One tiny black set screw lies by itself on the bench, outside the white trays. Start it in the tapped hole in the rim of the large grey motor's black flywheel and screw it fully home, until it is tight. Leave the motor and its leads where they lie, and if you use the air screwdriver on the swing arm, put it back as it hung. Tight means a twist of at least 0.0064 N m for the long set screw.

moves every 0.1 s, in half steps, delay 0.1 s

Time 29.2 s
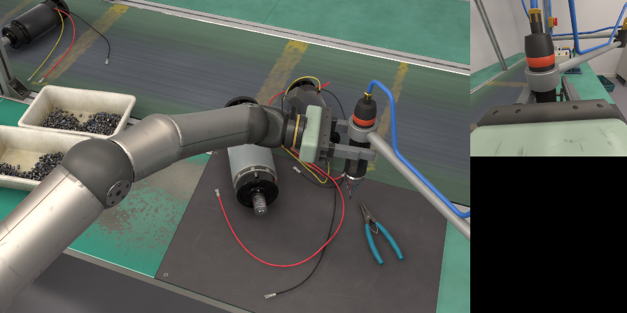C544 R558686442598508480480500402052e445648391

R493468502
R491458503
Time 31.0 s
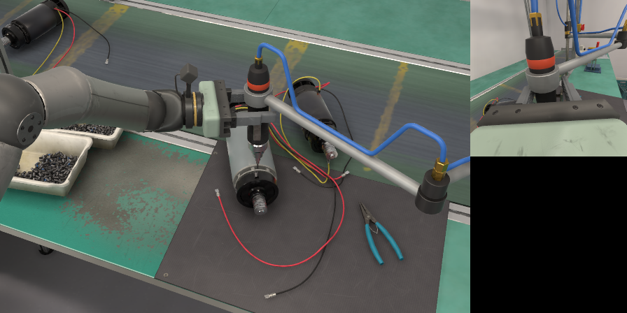C544 R512675459599507510510500401052e422616388

R501498498502500501490
hold
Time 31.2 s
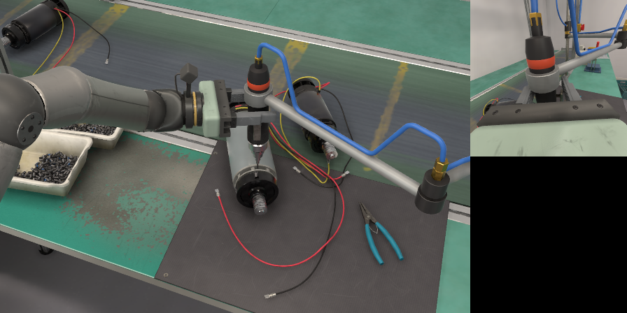C544 R512675459599508510510500401052e422616388

hold
R500498500
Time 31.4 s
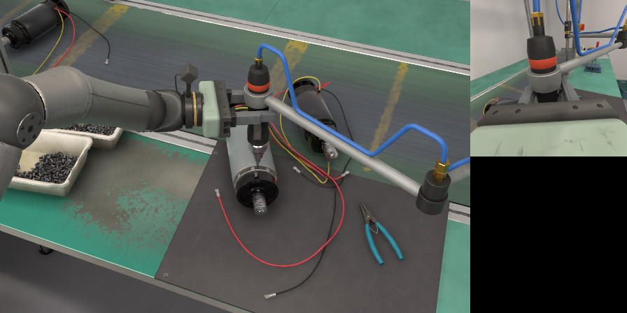C544 R512675459599508510510500401047e422616388

R500498500502500501494
R498502499
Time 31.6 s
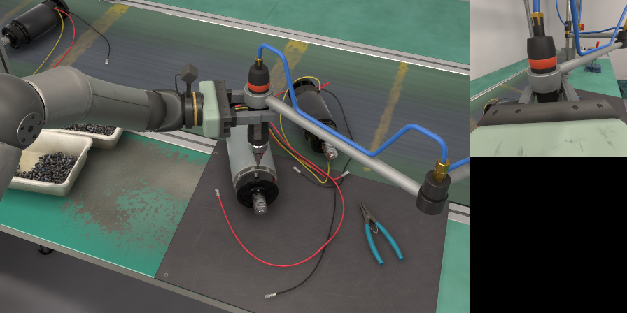C544 R512675459599508510510500401047e422616388

R496506499
R496508499
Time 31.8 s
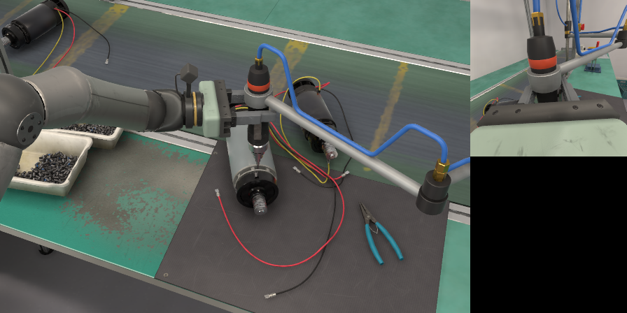C544 R512675459599508510510500401047e422616388

R497510501
R497508501
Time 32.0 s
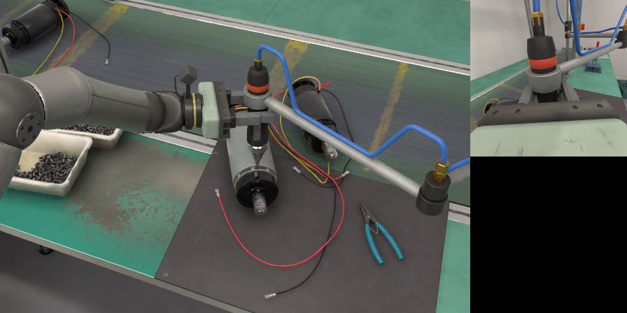C544 R512675459599508511511500401047e422616388

R498506499
R498506499
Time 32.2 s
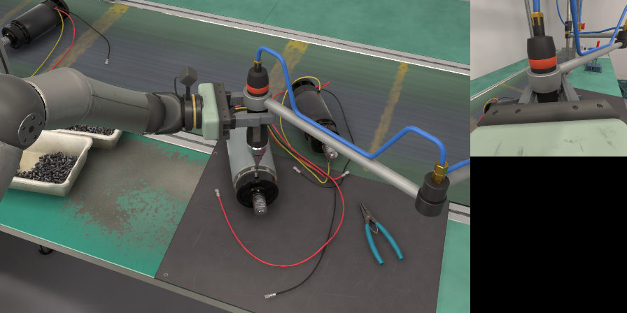C544 R512676459599508511511500401046e422617388

R500506500e508506501
R500506500
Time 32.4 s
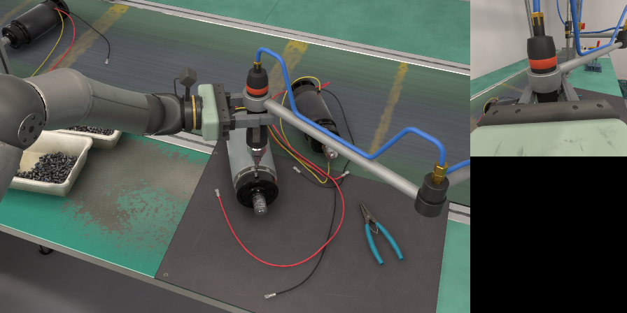C544 R511677459599508511511500401046e422617388

hold
R498506499
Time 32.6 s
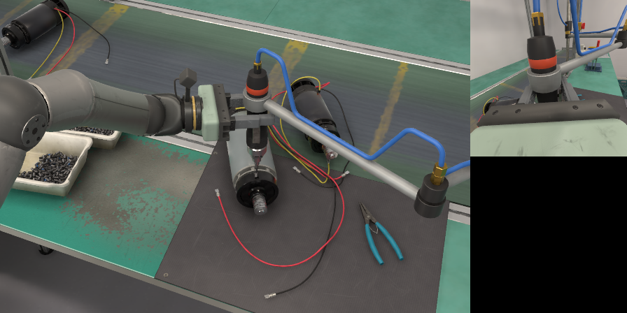C544 R511677459599508511511500401046e423617388

R500508500
R500508500
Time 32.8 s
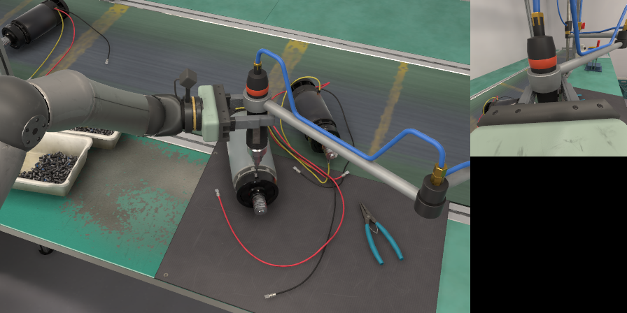C544 R511677459599508511511500401046e423617388

R500508500
hold
